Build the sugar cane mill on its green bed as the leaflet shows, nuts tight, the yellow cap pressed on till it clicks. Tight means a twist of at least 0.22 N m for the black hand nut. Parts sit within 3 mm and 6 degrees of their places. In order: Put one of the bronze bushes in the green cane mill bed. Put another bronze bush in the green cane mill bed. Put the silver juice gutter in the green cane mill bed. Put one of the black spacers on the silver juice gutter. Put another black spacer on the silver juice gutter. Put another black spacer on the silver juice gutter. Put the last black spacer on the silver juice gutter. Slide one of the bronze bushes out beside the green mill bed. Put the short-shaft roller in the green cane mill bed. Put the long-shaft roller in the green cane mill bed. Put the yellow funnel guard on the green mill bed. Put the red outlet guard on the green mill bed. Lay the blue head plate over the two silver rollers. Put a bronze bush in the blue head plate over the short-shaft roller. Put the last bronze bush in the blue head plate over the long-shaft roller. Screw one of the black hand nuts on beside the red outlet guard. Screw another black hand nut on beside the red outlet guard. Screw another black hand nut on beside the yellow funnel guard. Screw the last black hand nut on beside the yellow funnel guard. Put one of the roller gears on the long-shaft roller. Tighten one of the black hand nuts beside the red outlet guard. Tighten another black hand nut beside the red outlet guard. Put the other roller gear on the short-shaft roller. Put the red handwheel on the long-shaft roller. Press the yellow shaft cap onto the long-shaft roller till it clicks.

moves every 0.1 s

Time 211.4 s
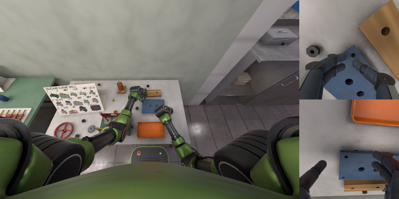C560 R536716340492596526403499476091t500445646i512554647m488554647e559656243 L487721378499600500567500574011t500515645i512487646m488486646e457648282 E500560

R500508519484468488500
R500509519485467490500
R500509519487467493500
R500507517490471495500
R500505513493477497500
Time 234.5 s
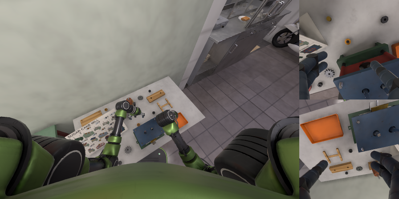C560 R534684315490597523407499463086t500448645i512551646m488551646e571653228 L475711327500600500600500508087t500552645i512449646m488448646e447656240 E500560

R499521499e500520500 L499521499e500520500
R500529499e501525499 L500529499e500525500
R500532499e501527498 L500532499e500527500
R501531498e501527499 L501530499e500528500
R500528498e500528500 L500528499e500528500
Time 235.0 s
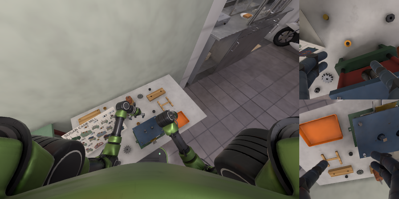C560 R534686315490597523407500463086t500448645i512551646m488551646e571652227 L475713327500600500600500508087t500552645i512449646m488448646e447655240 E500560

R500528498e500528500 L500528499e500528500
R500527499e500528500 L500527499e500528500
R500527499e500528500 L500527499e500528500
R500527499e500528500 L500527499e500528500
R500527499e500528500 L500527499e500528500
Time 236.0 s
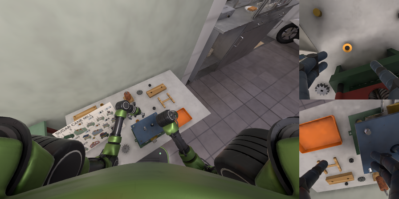C560 R534684315490597523407500463086t500448645i512551646m488551646e571653228 L475711327500600500600500508087t500552645i512449646m488448646e448656240 E500560

hold
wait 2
L499510499t500496500i500504500m500504500
L498522498t500487500i500512500m500512500
L497534498i500512500m500512500
L497541498t500487500i500512500m500512500
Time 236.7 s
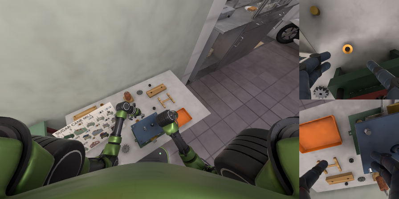C560 R534684315490597523407500463086t500448645i512551646m488551646e571653228 L475715327500600500600500508073t500545645i512455647m488455646e447656240 E500560

L497544498t500498500i500502500m500502500
L498544498t500493500i500505500m500505500
R500500499 L498539499t500499500i500501500m500501500
L499532499t500494500i500505500m500505500
L499523499t500499500i500503500m500503500
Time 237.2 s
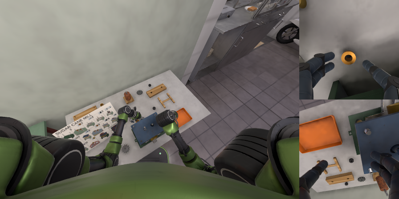C560 R534684315490597523407500463086t500448645i512551646m488551646e571653228 L474732327500600500600500507056t500536645i512463647m488463647e448656243 E500560

L500516499t500496500i500503500m500503500
L500509499t500501500i500501500
hold
hold
hold
Lt500496500i500504500m500504500
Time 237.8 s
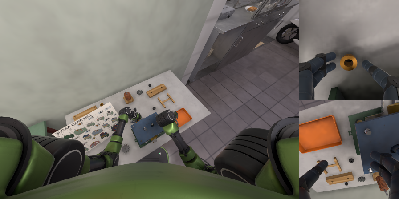C560 R534684315490597523407500463086t500448645i512551646m488551646e571653228 L474738327500600500600500508052t500535645i512466647m488466647e448656244 E500560

Lt500495500i500505500m500505500
Li500505500m500505500
Lt500495500i500505500m500505500
Lt500495500i500505500m500505500
Lt500495500i500505500m500505500
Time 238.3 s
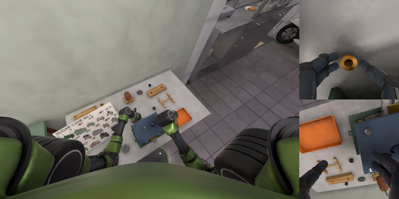C560 R534684315490597523407500463086t500448645i512551646m488551646e571653228 L474738327500600500600500507039t500528645i512472647m488472647e448656244 E500560

Lt500495500i500505500m500505500
Lt500495500i500505500m500505500
Lt500495500i500505500m500505500
Lt500495500i500505500m500505500
Lt500498499i500502499m500502499
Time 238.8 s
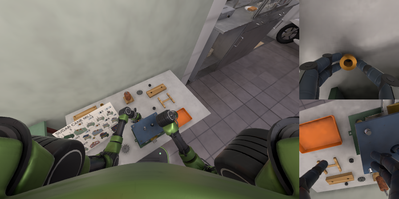C560 R534684315490597523407500463086t500448645i512551646m488551646e571653228 L474738327500600500600500508028t500523646i512478647m488478647e448656244 E500560

Lt500493497i500505498m500505498
Lt500488496i500509497m500509497
Lt500487495i500510497
Lt500488496i500510497m500510497
Li500511497
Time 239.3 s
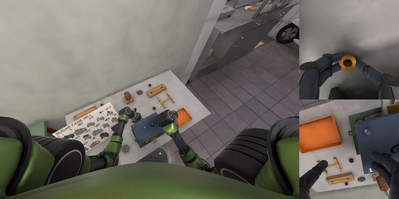C560 R534684315490597523407500463086t500448645i512551646m488551646e571653228 L474738327500600500600500507025t500520644i512478646m488478646e448656244 E500560

hold
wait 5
L500497499
L500488499
L500477499
L500471499
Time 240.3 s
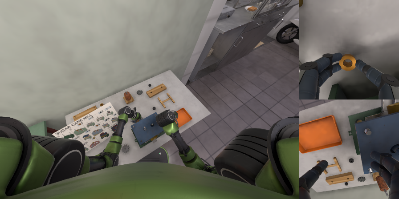C560 R534684315490597523407500463086t500448645i512551646m488551646e571653228 L474735327500600500600500507025t500520645i512478646m488479646e448656243 E500560

L500471498
L500479498
L500488499
hold
hold
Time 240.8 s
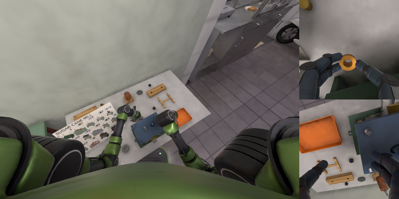C560 R534684315490597523407500463086t500448645i512551646m488551646e571653228 L474727327500600500600500507025t500520645i512478646m488479646e448656241 E500560

hold
R511496500500504500500t500505500i500495500m500495500 L501485498
R523493501500509500500t500512500i500487500m500487500 L503470497500501500500
R541494503500516500500t500512500 L505451496
R554498504500521500500t500512500i500488500m500487500 L507439495500502500500
R562502505500524500500t500502500i500498500m500498500 L507432494500502500500
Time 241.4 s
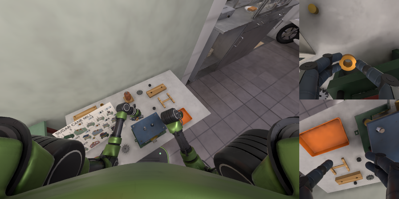C560 R545683316493597524403499476061t500460645i512539646m488539646e569653225 L475715326500600500600500506025t500520644i512478646m488479646e447656239 E500560

R563504505500525499500t500507499i500495500m500495500 L508429493500503501500
R554504504500522499500t500501500i500500501m500500501 L511429491500503501500
R542503503500517499500t500506500i500496500m500496500 L517431489500505501500
R526501502500511499500t500502500i500497500 L528441481500508501500
Rt500504499i500496499m500496499 L539453474500511501500
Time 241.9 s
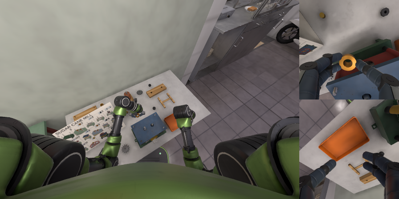C560 R565684318500597524400499504051t500466645i512535647m488535647e562653224 L481687323499600501600501501025t500520644i512478646m488479646e447656241 E500560

Rt500501500i500498500m500498500 L549464467500513501500
L554471464500515500500
Rt500499501 L557476462500516500500
L555482463500515500500
R500500499 L542498472500511500500
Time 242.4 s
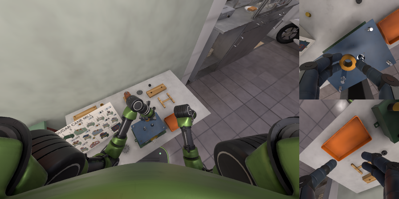C560 R566684319501597524400499506049t500466645i512533646m488533647e562653224 L502675309498600502598503481025t500520644i512478646m488479646e447656244 E500560

L526512482499507500500
L512516491
hold
hold
hold
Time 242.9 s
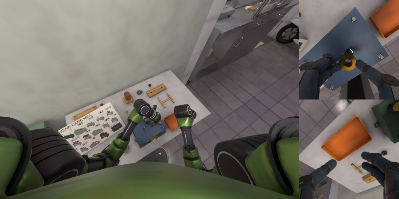C560 R566684319501597524400499506049t500466646i512533646m488533647e562653224 L508678305497600501597503475025t500520644i512478646m488479646e447656244 E500560

hold
L500502499
L500504499501500500500t500490497i500511496m500511497
L500505499
L500505499
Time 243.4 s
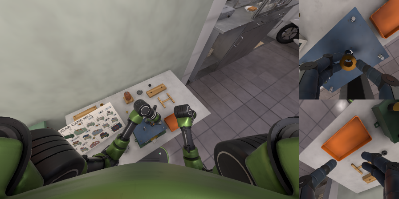C560 R566684319501597524400499506049t500466646i512533646m488533647e562653224 L508680305498600502597503475025t500521645i512479646m488479646e447656243 E500560

L500505499
L500506499
L500507499
L499507499
L499505499
